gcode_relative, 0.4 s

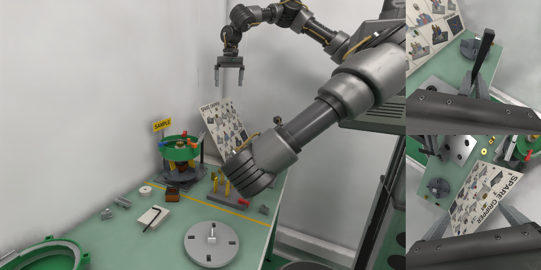R 576 -75 362, 0 0 -100, 64 77 0, 110. L 327 -46 104, 30 -78 -55, -93 -37 2, 11. Base. Camera 183 844 442, 47 -82 -32, -86 -50 1

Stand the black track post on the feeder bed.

T2 G91 G1 X0.5 Y3.1 Z-8.3 A-0.7 B0.1 C0.0 S0.0
